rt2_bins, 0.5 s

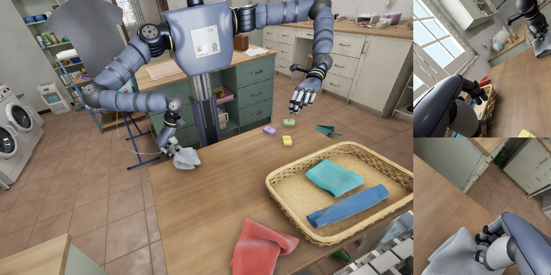R 363 -295 64, -1 19 -98, 2 -98 -19, 4, tips 14 32 125, 26 50 125, 3 51 126, -10 41 57, -21 41 51. L 489 202 164, 23 -41 -88, -41 78 -47, 30, tips 15 -25 124, 24 -69 125, 7 -69 125, -10 -40 66, -21 -39 59. Base. Camera 1017 -300 584, -78 19 -59, 34 93 -15

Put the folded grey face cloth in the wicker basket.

0 130 148 161 108 127 134 254 128 128 128 128 128 128 128 128 128 128 129 128 128 129 127 128 128 128 128 128 128 176 128 128 128 128 128 128 128 128 128 128 128 128 128 128 128 128 128 128
